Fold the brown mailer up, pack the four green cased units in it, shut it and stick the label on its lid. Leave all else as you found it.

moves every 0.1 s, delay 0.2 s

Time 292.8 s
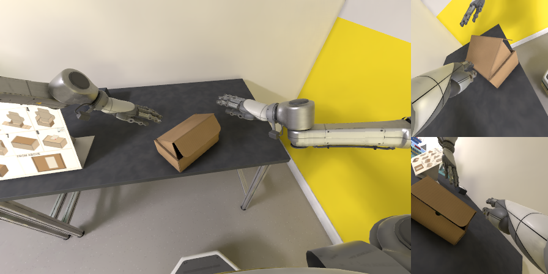C549 R529615366468591528432457559039t531605601i529655605m504666610r480658604e637560295 L425618356496600499414496449039t530396601i530347606m505334610r481344605e368522285

hold
Rr500501498
Rr500501498
Rr500502497
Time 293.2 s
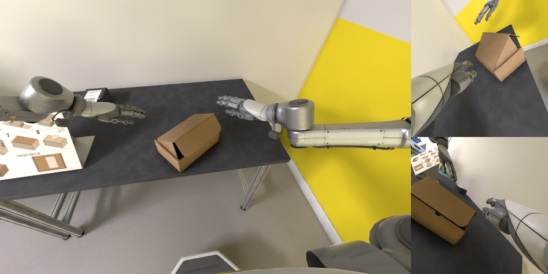C549 R529615366468591528432458559039t531605601i529655605m505666610r481655607e637560296 L415617355503600503420504440040t530396601i529345605m505334610r481344605e359528273

hold
R501502495500495499500r500503496 L511495497495500501500
R506507488499486499500 L532489494486501502500
R510512484499479499500 L549483493480501504500
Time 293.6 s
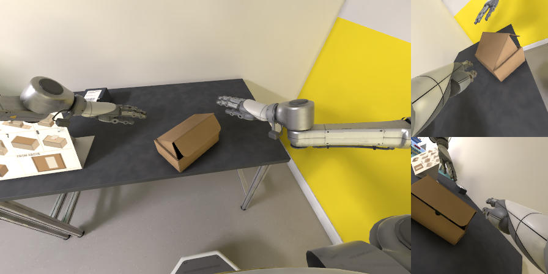C549 R529616365468591528431458559039t531605601i529655605m505666610r481654609e637560296 L416617355503600502420503440040t530396601i529345605m505334610r481344605e359528273

R512513483499477499500 L555481493477501505500e545475543
R510512483499477499500 L553483493478501504500
R508512482499476498500r499503496e494489510 L547489494481501503500
R506512481499477498500e494494511 L539498497486500501500
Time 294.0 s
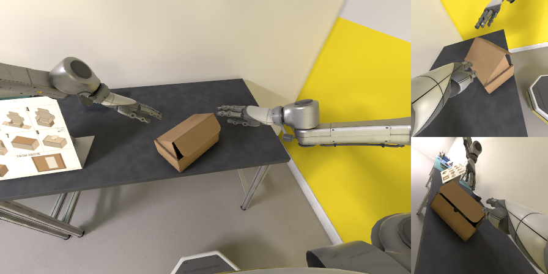C549 R532621359463591517416459537039t531605601i529655605m505666610r482654609e637555294 L435611351498596473420482443040t530396601i529345605m505334610r481344605e372517287

R504512481498479498500 L532508501492500500500
R499512482498482499500 L524513503496500499500
R492513483499486499500r500503496 L517512503
R483513483499490500500 L510508501
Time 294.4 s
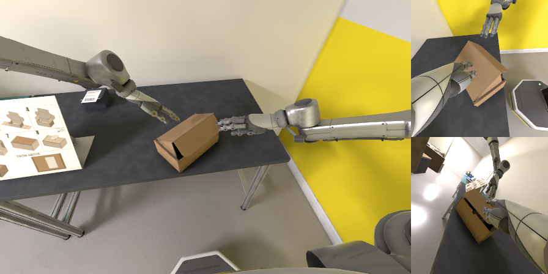C549 R534626351462592505408461509039t531605601i529655605m505666610r481653609e635552297 L451611350495590456420470448040t530396601i529345605m505334610r481344605e387516299

R476512484499494501500
R472512484500497501500 L500500499
R469512484500499502500
R475509487
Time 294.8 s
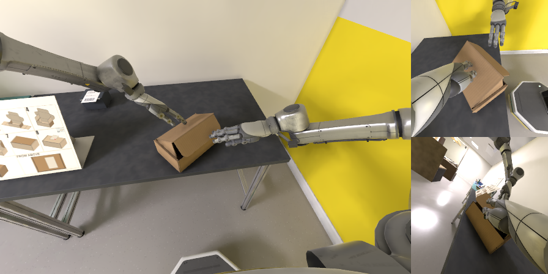C549 R527632344461592499408461497039t531605601i529655605m505666610r481653609e632556302 L455614351496589455420471448040t530396601i529345605m505334610r481344605e390518303

R487504493
hold
R500499499
hold
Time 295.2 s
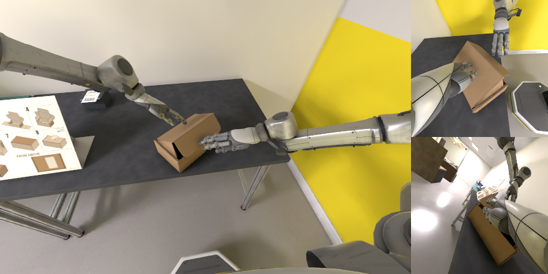C549 R519635340459591498409459497039t531605601i529655605m505666610r481653609e629562306 L455614351496589456420471448040t530396601i529345605m505334610r481344605e391519303

R497500501 L499499498
R492503505500501500500 L500500497
R488506507
R488509508 L500501498
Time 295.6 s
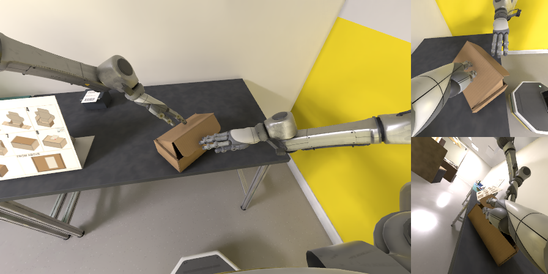C549 R518636341459591499409459497039t531605601i529655605m505666610r481653609e628562306 L455614351496590456420471448040t530396601i529345605m505334610r481344605e390519303

R489509508r499503496
R489508509
R490506507r499503495
Rr498503495 L499500498
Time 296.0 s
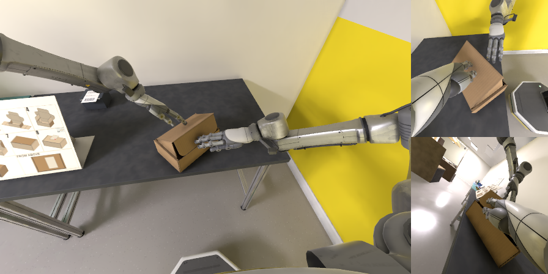C549 R513639345459591499409459498039t531605601i529655605m505666610r482654609e624566310 L455615351496590456420471448040t530396601i529345605m505334610r481344605e390519303

R498500501r498504494
Rr497504494
R499499499r497504494
Rr497503494
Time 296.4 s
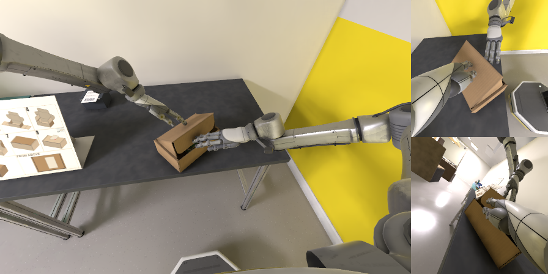C549 R512641347459591499409459498039t531605601i529655605m505666610r483655608e622568312 L455615351496590456420471448040t530396601i529345605m505334610r481344605e390519303

R499500499r497503494 L502497496
R500501499r497504492 L507492491
R500502498r497505491 L510490488501500501500
R501503498r497505491 L511491487
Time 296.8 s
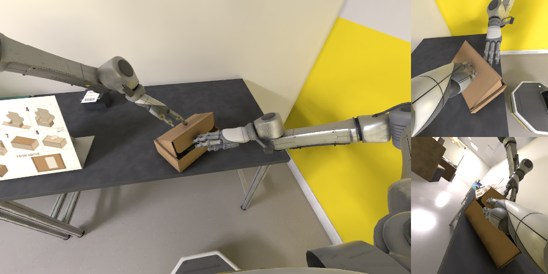C549 R512641347459591499409459498039t531605601i529655605m505666610r482657605e622568312 L456614350496589456419471448040t530396601i529345605m505334610r481344605e390518303

R501505498500499499500r497502493 L509497489502501502500
R501507498r498501496 L506505492504502502500
R501507497r498500499 L505511493505503503500m503501501
R502506497r499500502 L504514494506503504500
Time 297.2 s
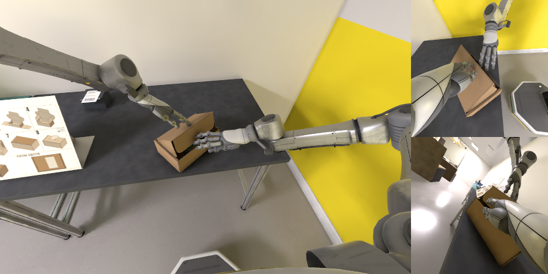C549 R512643346459591499409459497039t531605601i529655605m505666610r480661596e622569312 L460612346494591458420471447040t530396601i529345605m502334609r481344605e392513302

R501504497r499499502 L502512495505503504500
R500501498500501500500r499499502 L501506497m503501502
Rr499499502 Lm503501502
R499499500r498500502
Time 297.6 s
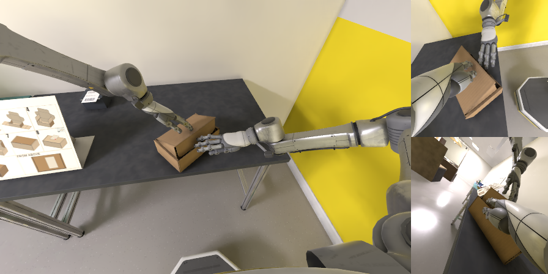C549 R513645345459591499409459497039t531605601i529655605m505666610r480659599e622571311 L461617345489593466420471447040t530396601i529345605m504334609r481344605e394512303

Rr498500502 Lm504501501
Lm503500500
Lm503500500
Rr498499501 L500503498501501502500m503501501
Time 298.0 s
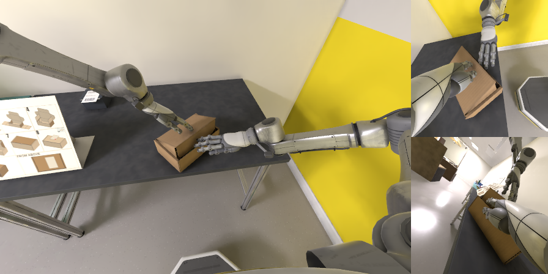C549 R513645345459591499409459497039t531605601i529655605m505666610r481658602e623571311 L461617345489593466420472447040t530396601i529345605m504334610r481344605e395512303

R500498498r498499502 L501509497504502503500m503501501
R504497496r498499502 L502513496505503504500m503501501
R510495492 L503514496506504505500m502502502
R514494490 L502512497505504505500
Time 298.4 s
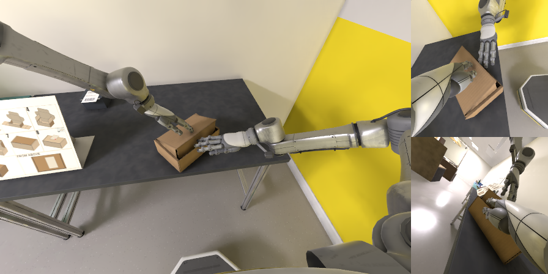C549 R514645345459591499409459497039t531605601i529655605m505666610r481656606e623571311 L461619345487594470420472447040t530396601i529345605m506333609r481344605e396511303

R516494488 L501507497m501502502
R512495490r501500499 L499503498501501502500
R505497495 L499501498
Lm501502502
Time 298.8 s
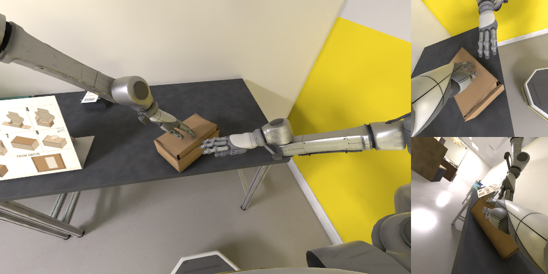C549 R519643341459591499409459497039t531605601i529655605m505666610r479656606e627568306 L462623344482595476420471448040t530396601i529345605m506334610r481344605e400510305

hold
Rr501500500 Lm500502502
Lm500502503
R500497499 L500501498
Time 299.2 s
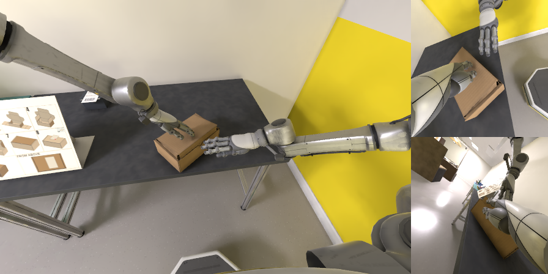C549 R520643341459591499409459497039t531605601i529655605m505666610r480656605e628568305 L462623344481595477420472448040t530396601i529345605m506334609r481344605e401509305

R501488506500502500500 L501506497501501502500m500502503
R502478513500503500500 L501511497503502503500
R504472517500504500500 L502513496505503504500m500502502
R504472517500504500500 L502513496505502504500m501501501
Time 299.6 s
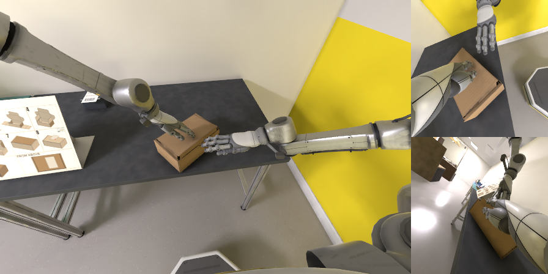C549 R521640343459591500409459499039t531605601i529655605m505666610r481656605e629566305 L462625344480596478420472448040t530396601i529345605m505334610r481344605e402509305

R503472516500504500500 L502508497
R503472516500504500500 L500503498501501502500m502501501
R502472517500504500500 L499498498
R503472517501504500500 L499493499499501501500
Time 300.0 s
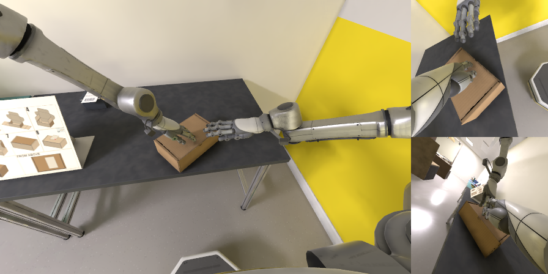C549 R522628350459591502409459504039t531605601i529655605m505666610r481656605e629558305 L463629344477596485420472447039t530396601i529345605m503335611r481344605e407508307

R504472517501504500500 L497481500
R503472516500504500500 L493469500500500500500m500500499
R503471516500504500500 L483465498502499498500m499499499
R503472516500504500500 L472469495503499496500
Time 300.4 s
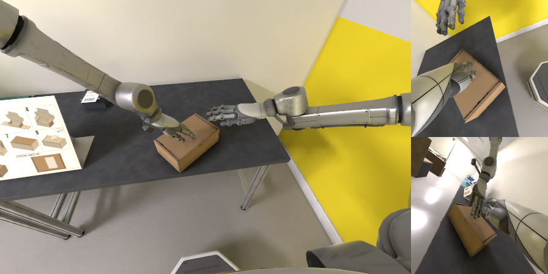C549 R524617358459591504409459509039t531605601i529655605m505666610r481656605e629551305 L462624343476596485419471448039t530396601i529345605m506336611r481344605e407506305

R502472516500504500500 L459475492504498493500
R501474516500504500500 L450478490505497491500
R500482511 L446480489505497491500
R500491504 L445480489506497491500e432529444
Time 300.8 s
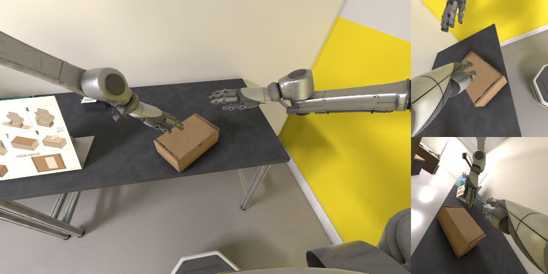C549 R525605366459591506410459515039t531605601i529655605m505666610r481656605e628544305 L449612342483598490419480445040t530396601i529345605m505334610r481344605e392500294

R501497500 L446480489506497491500e435539439
L448481490505497492500e449536442
R500499499 L466488493503498495500
hold
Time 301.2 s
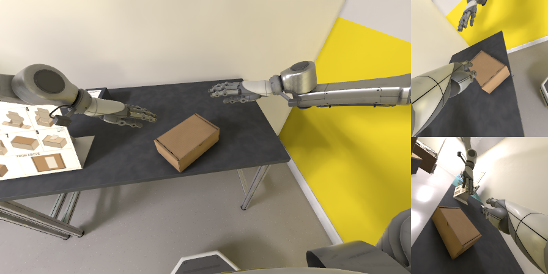C549 R526601368460591507410459516039t531605601i529655605m505666610r481656605e629541306 L428603338497600499420497441040t530396601i529345605m505335610r481344605e364510269

hold
L503499501
hold
hold
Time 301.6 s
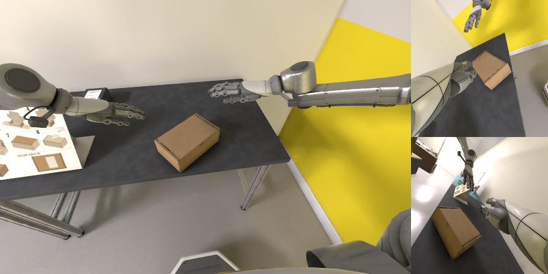C549 R526602368460591507410459516039t531605601i529655605m505666610r481656605e629541306 L422602337500600500420500440040t530396601i529345605m505335610r481344605e357515260

R499498497
hold
hold
hold
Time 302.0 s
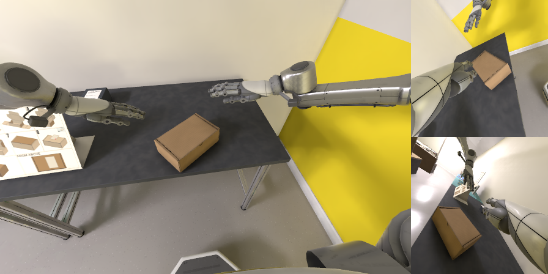C549 R526601368460591507410459516039t531605601i529655605m505666610r481656605e629541306 L422601337500600500420500440040t530396601i529345605m505335610r481344605e357515260

Rt499497503i499498502
Rt494477520i498489511m500493507r500498503
Rt487441535i498480519m501479517r503488511
Rt482406531i497465525m501462522r505473521
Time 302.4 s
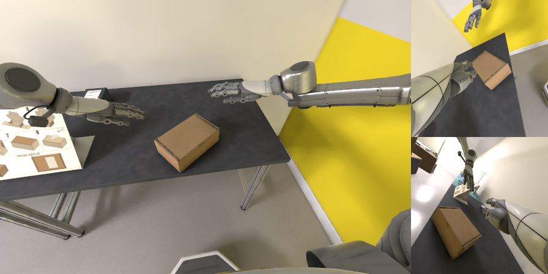C549 R526602368460591507410459516040t530603602i529653606m505666610r481656605e629541306 L422601337500600500420500440040t530396601i529345605m505335610r481344605e357515260

Rt484408513m502462517r506470519
Rt490439499i498479511m501469509r505470514
Rt496471495i499491504r503482507
Rm500492501r501490503
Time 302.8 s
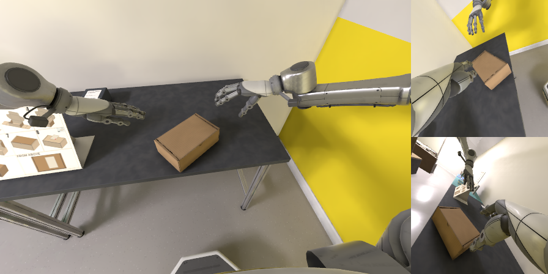C549 R526602368460591507410459516099t511507637i526619632m506624634r487627627e629541306 L422601337500600500420500440040t530396601i529345605m505335610r481344605e357515260

Rr500497501
R500499499500501499500
R499502502500503499500
R497508508501506498500
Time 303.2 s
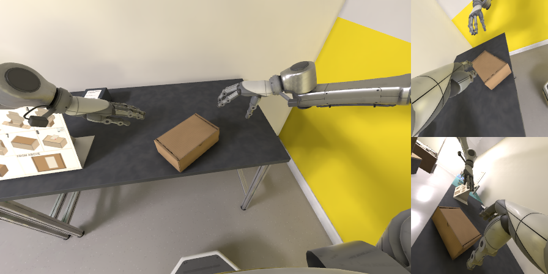C549 R526602368460591507410459516104t509490633i525613635m507613636r489613631e629541306 L422601337500600500420500440040t530396601i529345605m505335610r481344605e357515260

R495514516501510497500
R493518522501515496500
R493522528502519496500
R492523532504523496500
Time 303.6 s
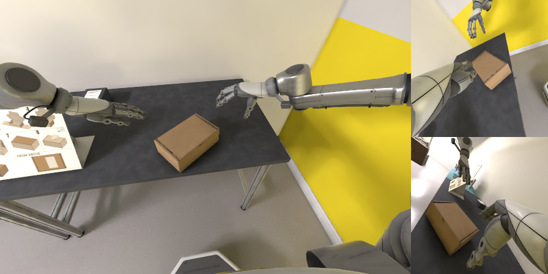C549 R525606373464593512411462526104t509490633i525613635m507613636r489613631e627542308 L422601338500600500420500440040t530396601i529345605m505335610r481344605e357515260

R493523535506525498500
R493520535508527500500e483518518
R494516534510528502500e478517520
R493509533512528504500e478516521
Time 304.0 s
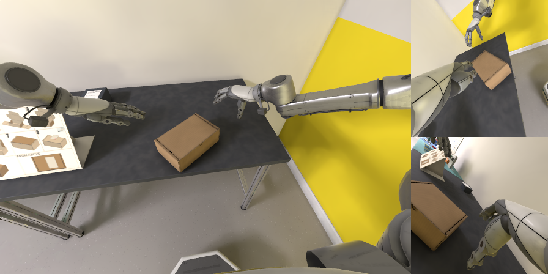C549 R522616388474593526423464552104t509490633i525613635m507613636r489613631e622546314 L422601337500600500420500440040t530396601i529345605m505335610r481344605e357515260

R494504529514526506500e477518517
R494499523515524508500e477519517
R494493517516522510500e478517515
R495490512516519511500e478516514
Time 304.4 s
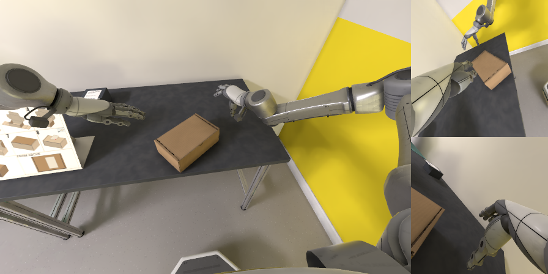C549 R520620403483585550450449570104t509490633i525613635m507613636r489613631e613553321 L422602337500600500420500440040t530396601i529345605m505335610r481344605e357515260

R496488507516515511500e481515511
R497488503514512510500e482512510
R497490500512510509500e483511509
R497492499509507507500e488509506
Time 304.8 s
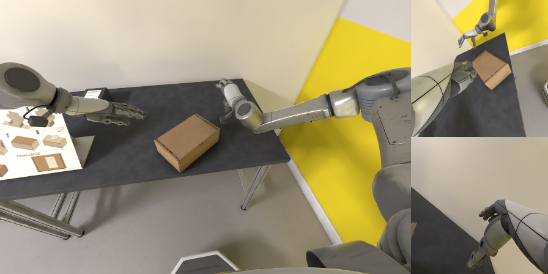C549 R518615408485570570477428566104t509490633i525613635m507613636r489613631e606559327 L422602337500600500420500440040t530396601i529345605m505335610r481344605e357515259

R498493499505504504500e492505504
hold
R501499499501500500500
R501499499
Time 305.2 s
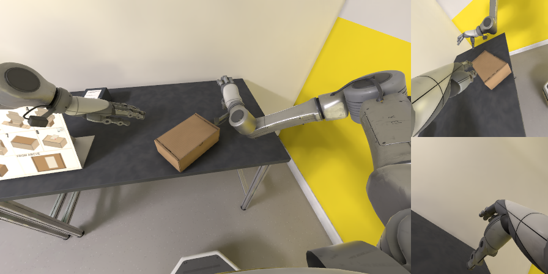C549 R517611409486561578489421560104t509490633i525613635m507613636r489613631e601561329 L422601337500600500420500440040t530396601i529345605m505335610r481344605e357515259

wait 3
R501499499
hold
R502499500
hold
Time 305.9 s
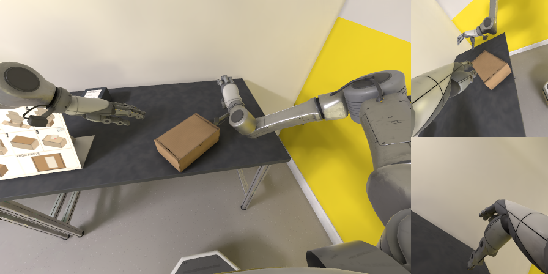C549 R517611409486560579489420559104t509490633i525613635m507613636r489613631e601561329 L422601337500600500420500440040t530396601i529345605m505335610r481344605e357515259

hold
hold
B501501503
B506504512
B514509526
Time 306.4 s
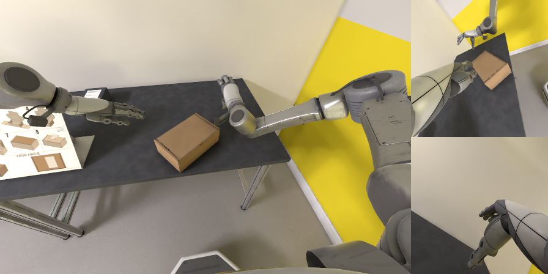C549 R518611409486560579489420559104t509490633i525613635m507613636r489613631e601561329 L422601337500600500420500440040t530396601i529345605m505335610r481344605e357515259

R497500500 B522514540
B528518552
B533522562
B537525570
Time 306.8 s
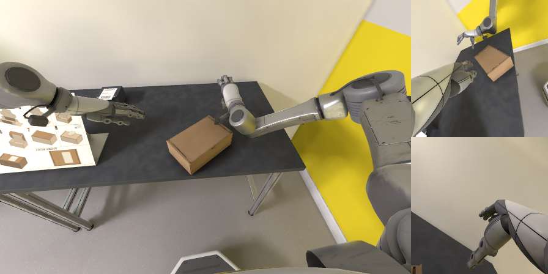C549 R517611410486560579489420559104t509490633i525613635m507613636r489613631e603561326 L422601338499600500420500440040t530396601i529345605m505335610r481344605e358515262

B539527575
B540528576
B539527574
B536524568
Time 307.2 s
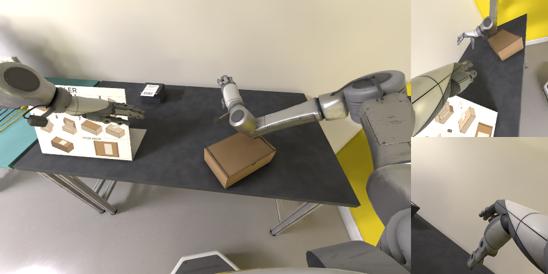C549 R517612409486560578489420559104t509490633i525613635m507613636r489613631e606561324 L422601337500600500420500440040t530396601i529345605m505335610r481344605e360515261

B531521561
B526518550
R503498497 B520513537
B512508522
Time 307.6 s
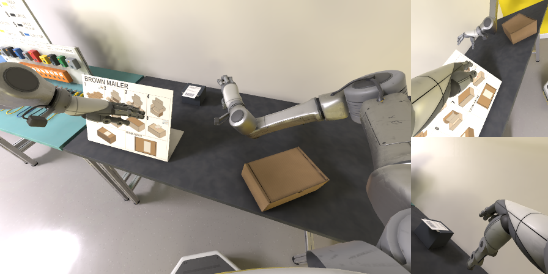C549 R518612409486560578489420559104t509490633i525613635m507613636r489613631e605561325 L423601337500600500420500440040t530396601i529345605m505335610r481344605e359515260

hold
hold
hold
hold
